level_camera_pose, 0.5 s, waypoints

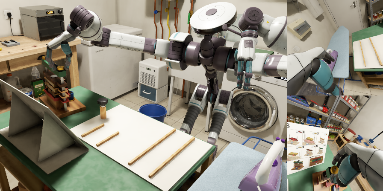R -383 418 1151, 0 100 0, -100 0 -1, 33, tips 21 31 153, 34 85 154, 9 84 154. L 412 398 996, 0 100 0, 18 0 98, 119, tips 21 14 152, 30 -130 154, 6 -130 154. Camera 684, 1 44 90, 100 -3 0
R404604538500600500400500499033t500500500i500500500m500500500 L603600499500600500518500598119t500500500i500500500m500500500

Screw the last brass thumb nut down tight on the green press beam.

R404605538501600500441501419036t500498500i500501500m500502500 L603599499
